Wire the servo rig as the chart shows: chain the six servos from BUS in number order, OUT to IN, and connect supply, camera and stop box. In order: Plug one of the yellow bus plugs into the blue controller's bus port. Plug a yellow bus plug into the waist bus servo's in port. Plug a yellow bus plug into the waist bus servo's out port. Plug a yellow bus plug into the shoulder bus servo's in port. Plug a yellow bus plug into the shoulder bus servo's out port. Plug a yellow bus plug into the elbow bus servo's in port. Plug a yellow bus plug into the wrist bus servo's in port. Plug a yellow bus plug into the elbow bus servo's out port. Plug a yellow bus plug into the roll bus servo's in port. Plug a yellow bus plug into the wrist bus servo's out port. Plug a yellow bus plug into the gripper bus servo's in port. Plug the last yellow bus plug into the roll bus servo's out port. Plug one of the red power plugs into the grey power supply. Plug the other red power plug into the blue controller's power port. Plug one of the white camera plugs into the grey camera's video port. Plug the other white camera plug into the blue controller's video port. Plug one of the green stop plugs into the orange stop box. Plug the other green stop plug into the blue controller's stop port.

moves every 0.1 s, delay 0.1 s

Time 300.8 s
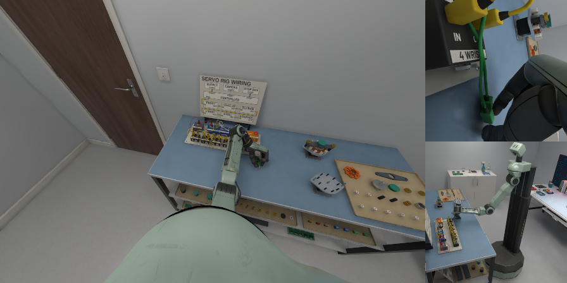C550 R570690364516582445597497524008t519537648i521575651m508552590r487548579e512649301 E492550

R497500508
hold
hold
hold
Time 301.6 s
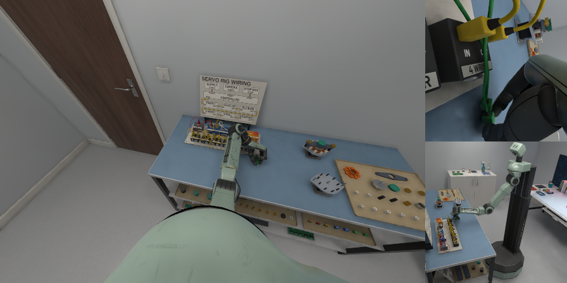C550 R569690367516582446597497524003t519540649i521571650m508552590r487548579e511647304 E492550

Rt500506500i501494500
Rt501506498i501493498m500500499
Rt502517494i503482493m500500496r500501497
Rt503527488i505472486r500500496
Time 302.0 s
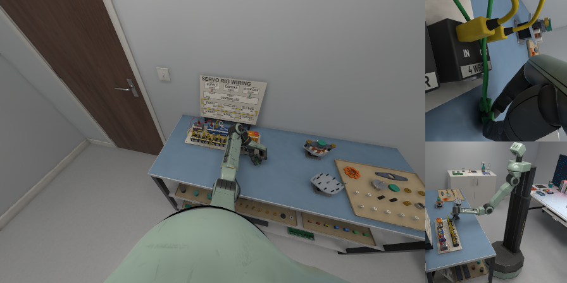C550 R569690367516582446597497524000t519542649i522568651m508553589r487548579e511647304 E492550

Rt503530488i505471486m500500496
Rt503522491i504478490m500500496r500500497
Rt503514495i502485494m500500496r500500497
Rt503513496i500486494m500500496r500500497
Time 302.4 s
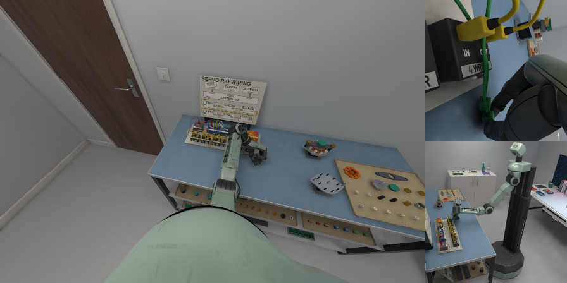C550 R569690367516582446597497524000t519544648i527567650m508553584r487549575e511647304 E492550

Rt504515495i498482493m500500496r500501497
Rt503512497i500487495m500500496r500501497
Rm500500497r500501497
Rm500501497r500501497
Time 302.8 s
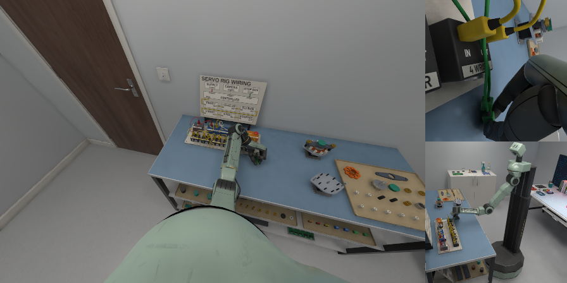C550 R569690367516582446597497524000t519542648i522568650m508553579r487550571e511647304 E492550

Rt503513496
hold
R500491500501500501500m500500499r499501499
R501476499502500501500
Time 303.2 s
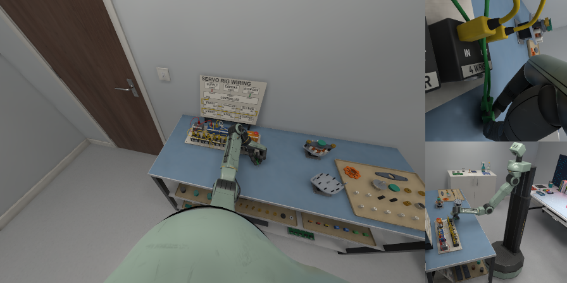C550 R569690367516582446597498524000t520542648i522568650m508554576r487551568e511647304 E492550

R501463498504499502500
R500456497507497505500t503514495i503486495
R500453497510496506500t503517494i503483493
R501455496512494505500t503520493i503480492
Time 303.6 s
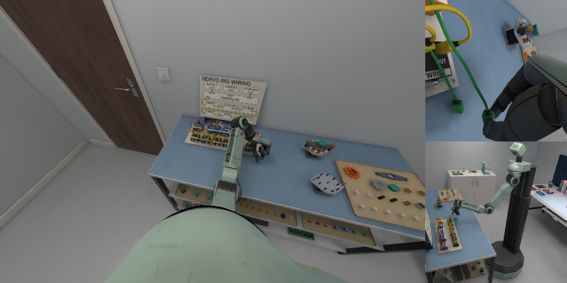C550 R569673367513588454596500527000t520543648i522568650m508554576r486551568e512648302 E492550

R501457495514493504500t503523491i503477490
R500458495516492504500t504527489i505473488
R500455496518491504500t504528488i505472487
R502455498520491504500t504528489
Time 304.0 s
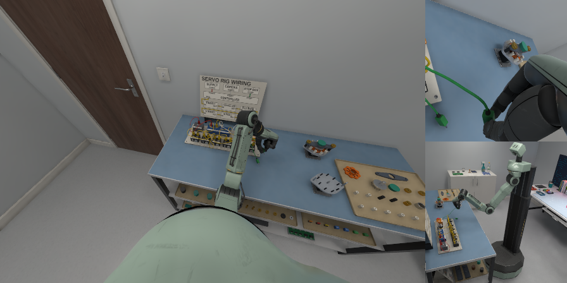C550 R569654366511597478592499539000t520543648i522568650m508554576r486551568e515650299 E492550

R504464514519492510500i505472487
R506478532516493516500
R509498545514494519500
R509517550514493520500
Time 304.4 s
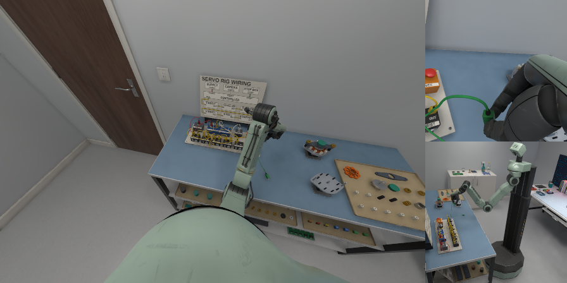C550 R570641374499600503588500548000t519544648i522568650m508554576r486551568e523647300 E492550

R508525549516493517500
R507525548519493514500
R506526549520493512500
R506527549520494511500
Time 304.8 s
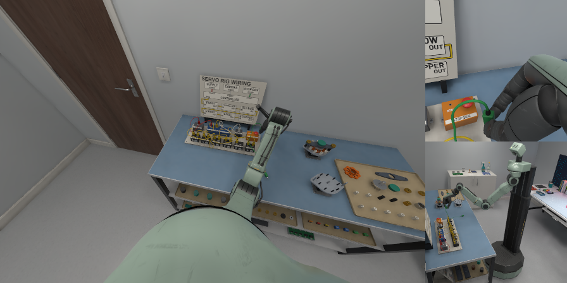C550 R572651399469592525579509561000t519544648i522568650m508554576r486551568e531644301 E492550

R505529546517496509500
R503531542514497507500
R499530531511498505500
R496526518507500503500
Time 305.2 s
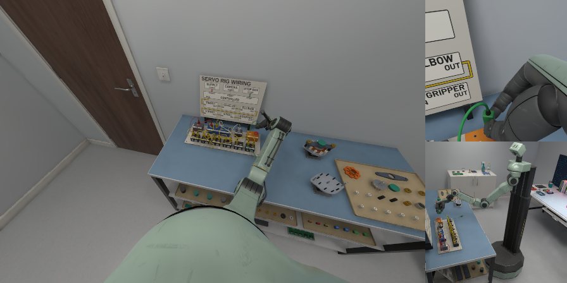C550 R573662419455580541572505569000t519544648i522568650m508554576r486551568e534642301 E492550

R495518507
R497509502
Rt505522492i504476490r500501499
Rt504515495i503483494m500501499
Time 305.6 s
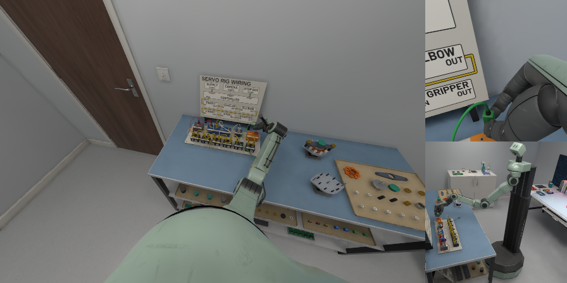C550 R572668422454577544572504569000t519544648i522568650m508554576r486551568e534642301 E492550

Rt503511497i499487495
Rt504511497i494486494
Rt505512497i499487495
hold
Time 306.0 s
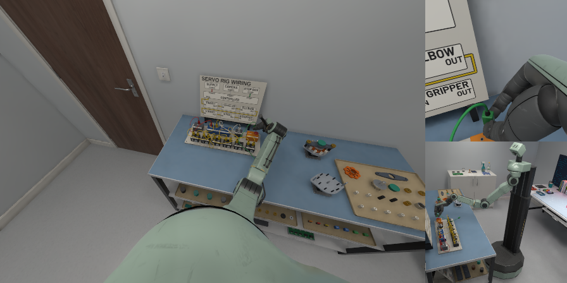C550 R572668422454577544573503569000t520542649i522567650m508555575r486552567e534642301 E492550

hold
hold
R494505501499499499500i502489496m500500501
R489511503498499497500t502512496i501490496
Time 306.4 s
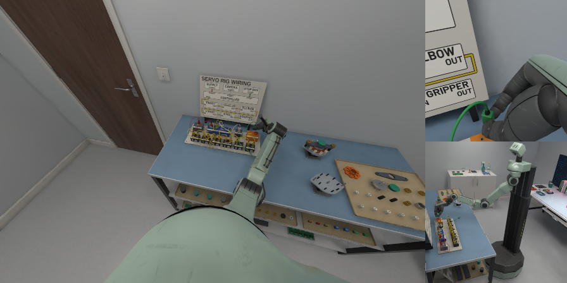C550 R572669422454577544573503569000t521542649i522567650m508555575r486552567e534642301 E492550

R488514503498499497500t502511497i501491497
R491514502499499498500t502509497
R496511501
R500506500t501508498
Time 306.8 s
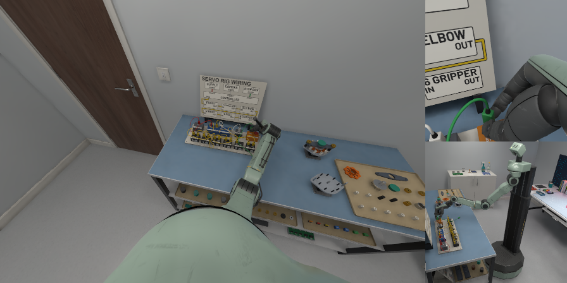C550 R567675423456580542571503570000t521542649i522569650m508555576r486552567e531643301 E492550

R501502499i501491497
R499501498
R498501499
R498501500
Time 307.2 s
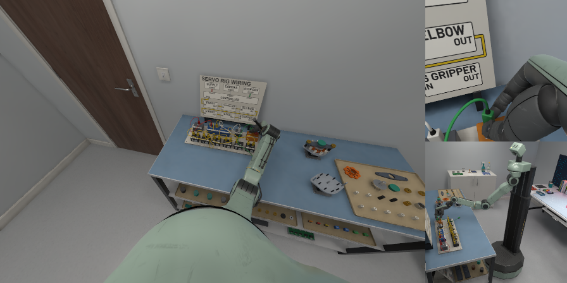C550 R567676423456580542571502570000t521542649i522568650m508555576r486552567e531644301 E492550

R499501501
R501501502
R501503501
R500504499
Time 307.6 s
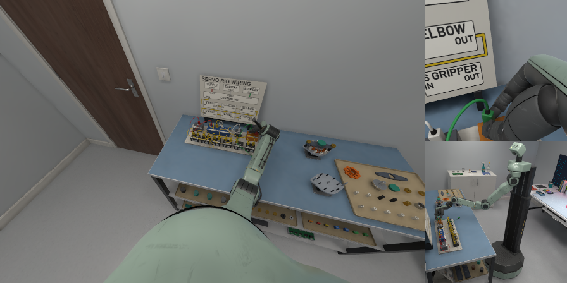C550 R567676423456580542571502570000t521542649i522568650m508555576r486552567e530643301 E492550

R500503499
Rt500509497
Rt501511496i502489496
Rt501513496i502487496
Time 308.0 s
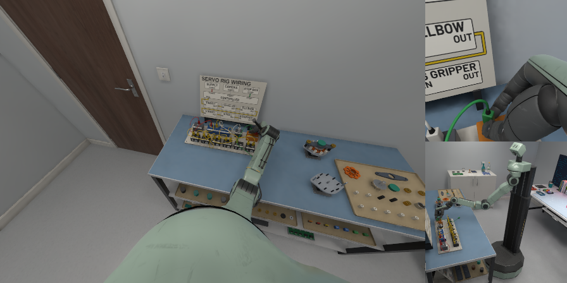C550 R567677423456580542571502570000t521542649i522568650m508555576r486552567e531644301 E492550

Rt501517494i503482493r501499501
R499502500499500499500t503526489i505473488m500499501
R498504500499500498500t503530487i506469485
R498506500499500498500t503530487
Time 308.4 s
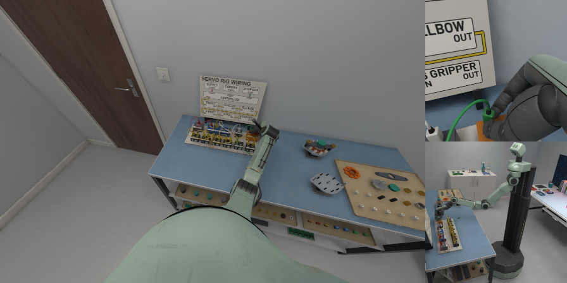C550 R567677423457580542572502570000t521543648i522568650m508554576r487551568e530644301 E492550

R499507500i506469485m500500499
R499508500
R499507500
R499509500
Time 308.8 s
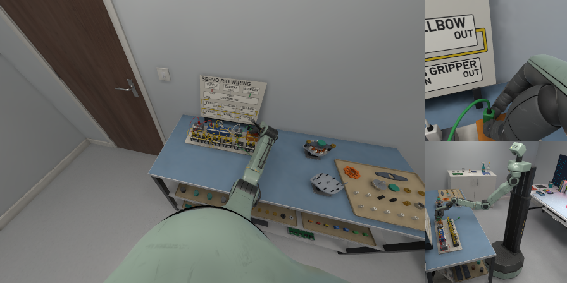C550 R567678423459581542572501570000t520544648i522568650m508554576r487551568e530644301 E492550

R499510500
R499512500
R498513500
R498514501
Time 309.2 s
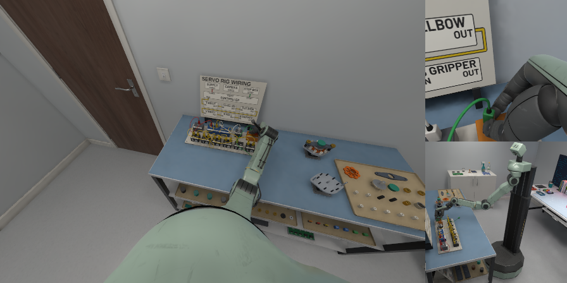C550 R567679424458581542572501570000t521544648i522568650m508554576r487551568e530644302 E492550

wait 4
R497515501
R497515502
hold
hold
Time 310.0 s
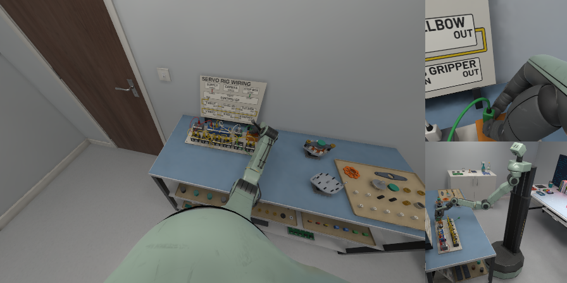C550 R567679424458581542572500570000t521544648i522568650m508554576r487551568e530644302 E492550

hold
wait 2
R496515501
hold
hold
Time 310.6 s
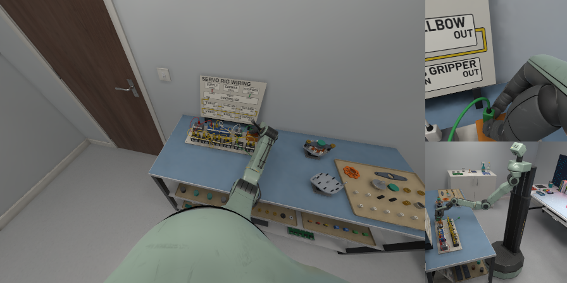C550 R567679424459581542572500570000t521544648i522568650m508554576r487551568e530644302 E492550

hold
R496516502
hold
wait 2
R497516503
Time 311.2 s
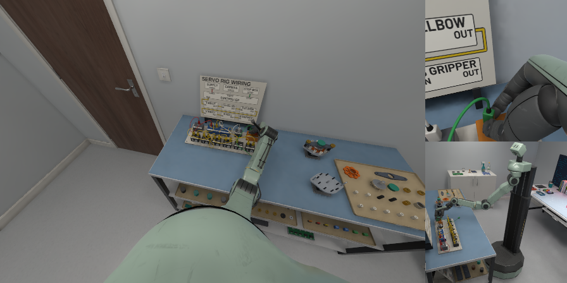C550 R567679424459581542572500570000t521544648i522568650m508554576r487551568e530644303 E492550

R497516504
R495516504
R494516503
hold
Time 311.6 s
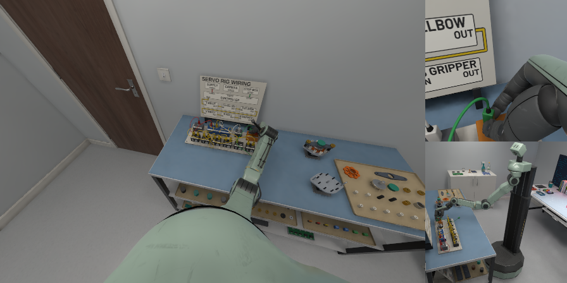C550 R567679425458581542572501570000t521543648i522567650m508554576r487551568e530643303 E492550

hold
R494516501
R494516500
R495516499
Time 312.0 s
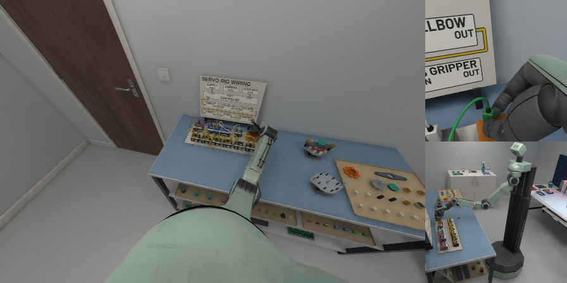C550 R567679425459581542572500570000t521544648i522568650m508554576r487551568e530644303 E492550

R496516498
hold
hold
R497516499
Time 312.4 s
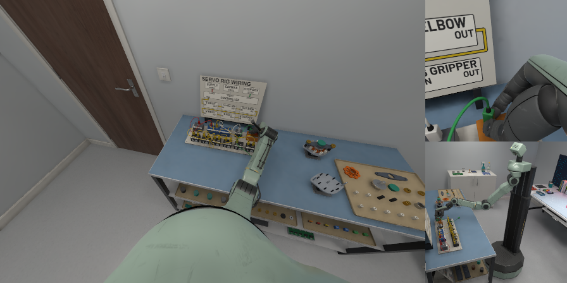C550 R567679424459581543572500570000t521544647i522568650m508554576r487551568e530644302 E492550

R499516500
R499516501
R499516502
hold
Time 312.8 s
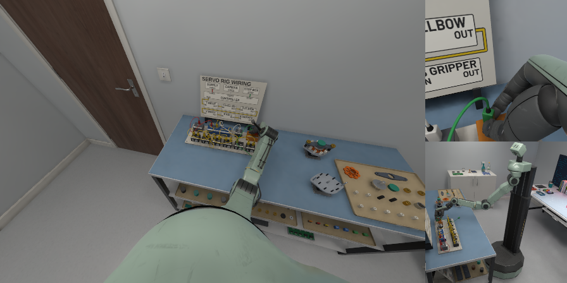C550 R568679425459581542572500570000t522543648i522567650m508554576r487551568e531644302 E492550

hold
R499508501499500500500t501528489i505472487
R499502500500500500500t501521493i504479492r499501499
R499500500t500514496i503485495
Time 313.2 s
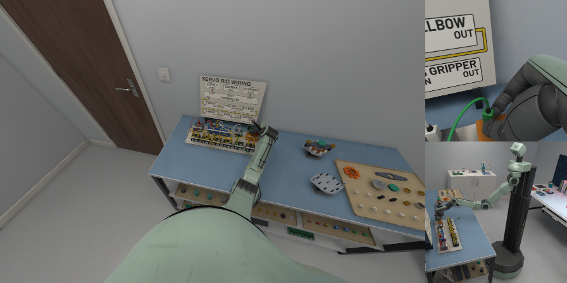C550 R567679424458581542571501570000t521543648i523568650m508554576r487551568e530644302 E492550

Rt499510497i500488496
Rt499508498i499490497
R500501501t500506498i500492497
R500501501t501504499i501494498m500500501r501499501
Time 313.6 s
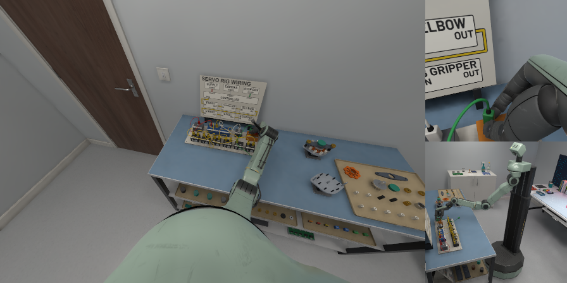C550 R567678423458581542571500570000t520543648i521569651m508554575r486552567e530644301 E492550

R500498501501497503500t501504499i501495498m500500502r501499502
R500495501502495506500t501503500m500500504r500498503
R501492501502494507500i500496499m500499504r500499504
R501491501501494507500m500499504r500499504
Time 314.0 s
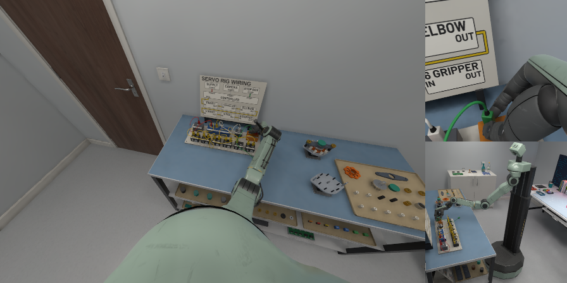C550 R567677423452577541568503573001t520541649i522569650m508553578r486551569e532643301 E492550

R501493501501496504500
Rt501503499i500496499m500500502r500499502
R500499500m500500502r500499502
Ri500497499
Rt502505499i501495499m500500502
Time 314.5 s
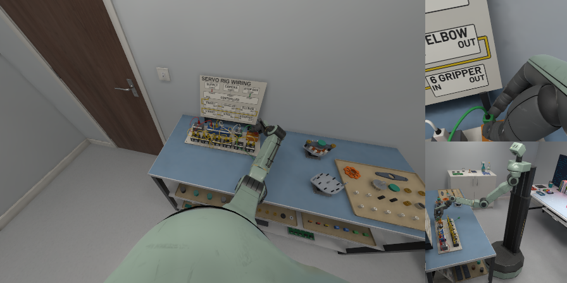C550 R567675424446574539564506577001t520541649i521569651m508553582r486549573e535640303 E492550

Rt502509497i501491497m499500500
Rt503515495i502486495m500500498r500501498
Rt504520493i504480492m500500496r500501497
Rt504523492i504478491
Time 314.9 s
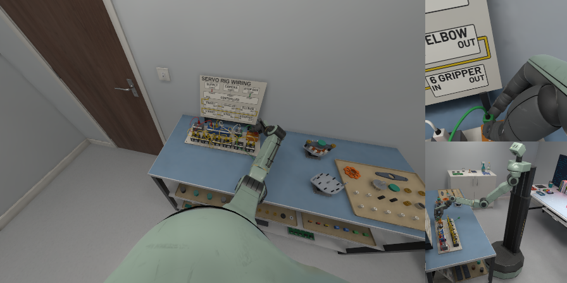C550 R567675424446574539564506577000t520542648i522568650m508553583r486549574e535640303 E492550

Rt504526490i504475489m500500496r500501497
Rt505528488i505472487r500501497
Rt505531486i504469484m500501497r500501497
R500500500500500501500t505530487i502468484r500501498
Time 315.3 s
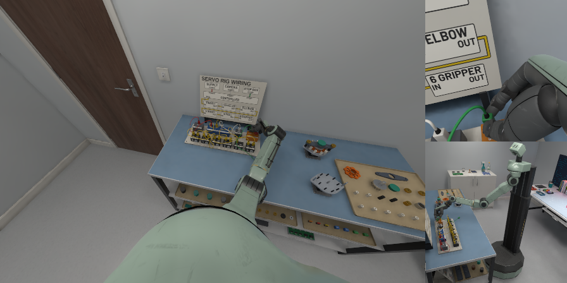C550 R567675424446574539564506577000t521544648i526568651m508553578r486551570e535640303 E492550

R501504500500500502500i506469485
R501505499t505524491i504475489m500501499r500501499
R500507499t504518494i503481493m500501498
R499508499t504521492i503478491m500500499
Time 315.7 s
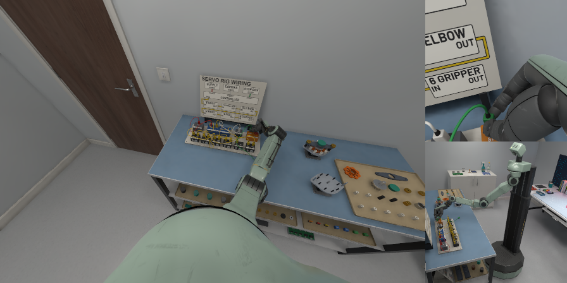C550 R567675424445573540564507577000t521544648i522568650m508554576r486552568e536639303 E492550

R499508500t504524490i503474488
R499510499t504528489i506472487
R499511499t504531486i506470485
R498513499
